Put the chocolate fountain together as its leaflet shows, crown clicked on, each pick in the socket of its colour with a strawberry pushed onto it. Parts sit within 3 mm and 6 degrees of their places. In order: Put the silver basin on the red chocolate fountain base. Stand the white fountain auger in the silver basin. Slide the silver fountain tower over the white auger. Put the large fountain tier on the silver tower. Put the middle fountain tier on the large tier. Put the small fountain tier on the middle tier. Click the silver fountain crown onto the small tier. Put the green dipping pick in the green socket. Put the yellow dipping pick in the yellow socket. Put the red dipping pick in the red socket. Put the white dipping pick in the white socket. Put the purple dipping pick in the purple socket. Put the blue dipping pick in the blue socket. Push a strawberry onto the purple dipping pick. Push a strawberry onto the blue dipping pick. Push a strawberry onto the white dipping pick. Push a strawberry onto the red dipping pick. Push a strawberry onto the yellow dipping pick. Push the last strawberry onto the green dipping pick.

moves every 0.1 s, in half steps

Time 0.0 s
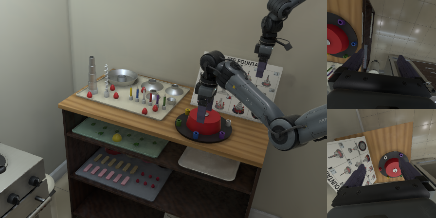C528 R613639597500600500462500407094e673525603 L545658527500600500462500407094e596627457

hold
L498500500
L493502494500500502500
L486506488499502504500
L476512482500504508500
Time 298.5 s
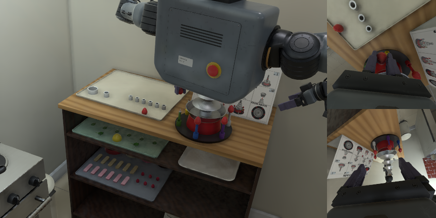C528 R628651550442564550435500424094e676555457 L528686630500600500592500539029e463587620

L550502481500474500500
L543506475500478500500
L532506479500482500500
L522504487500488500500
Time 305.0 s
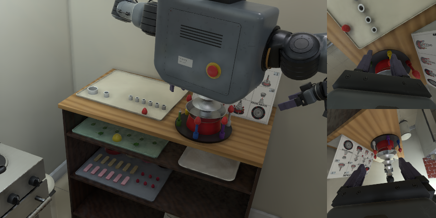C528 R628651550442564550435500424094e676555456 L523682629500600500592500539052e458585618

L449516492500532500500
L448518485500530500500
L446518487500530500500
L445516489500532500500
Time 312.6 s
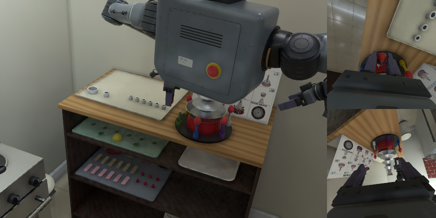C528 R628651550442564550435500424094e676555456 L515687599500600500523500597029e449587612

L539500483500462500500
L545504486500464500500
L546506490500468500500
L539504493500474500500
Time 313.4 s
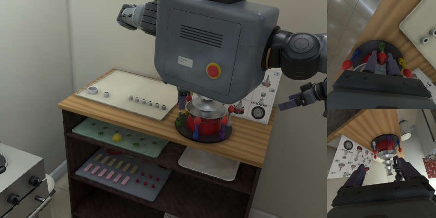C528 R628651550442564550435500424094e676555456 L528688595500600500488500599029e464593619

L500500500500500500500
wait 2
L498500501
L495502503
L495504503
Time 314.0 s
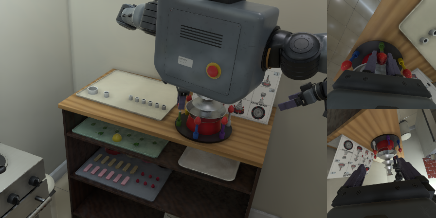C528 R628651550442564550435500424094e676555456 L527688596500600500488500599029e463593619

L496504501
L498504500
L500504502
hold
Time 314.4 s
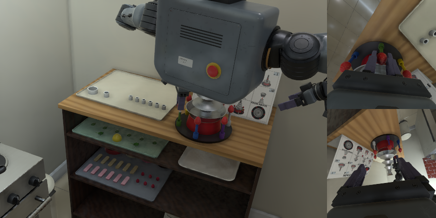C528 R628651550442564550435500424094e676555456 L527689596500600500489500599029e463593618

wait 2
L500502500
L502504500
L502506499
L502508499
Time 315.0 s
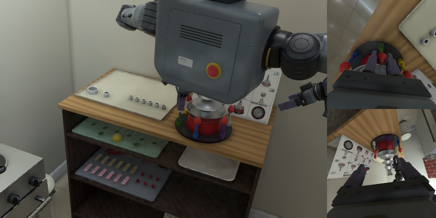C528 R628651550442564550435500424094e676555456 L527690596500600500488500599029e463594618

L502508500
L500506500
L500506498
L499506498
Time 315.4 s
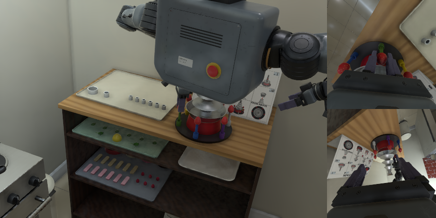C528 R628651550442564550435500424094e676555456 L528691596500600500488500599029e463594618

L500504500
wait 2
L500500500
hold
L498504500
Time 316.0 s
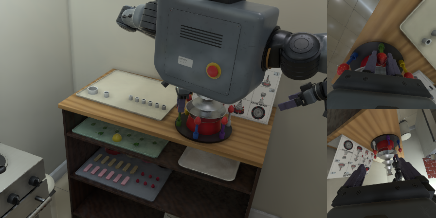C528 R628651550442564550435500424094e676555456 L528692596500600500488500599029e463595618

L498510500
L500512500
L500510500
L500508500
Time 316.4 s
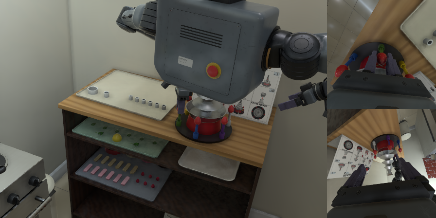C528 R628651550442564550435500424094e676555456 L527694596500600500488500599029e463596618

L498508500
hold
hold
L499502498
L499496498
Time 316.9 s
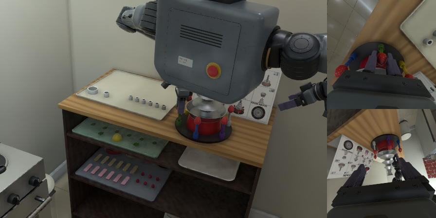C528 R628651550442564550435500424094e676555456 L527694596500600500488500599029e463596618

L499490498
L498484500
L498484501
L500486500
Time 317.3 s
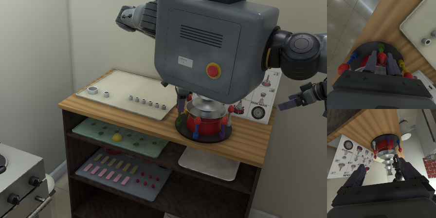C528 R628651550442564550435500424094e676555456 L527691596500600500488500599029e463594618

L500492500
hold
hold
L500506500
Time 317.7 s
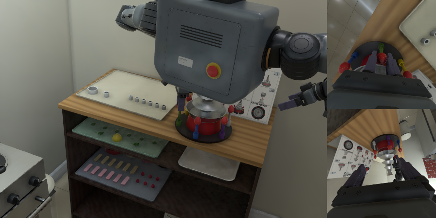C528 R628651550442564550435500424094e676555456 L527690596500600500488500599029e463594618

L498514500e504500501
L499516498e504500501
L500514500
L502514500
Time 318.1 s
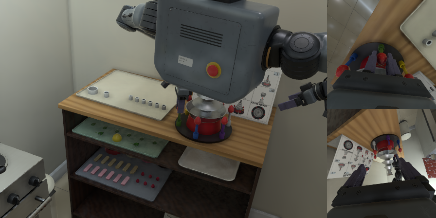C528 R628651550442564550435500424094e676555457 L527693596500600500488500599029e463594618

L502510500
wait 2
L500502500500500500523
L500500500
hold
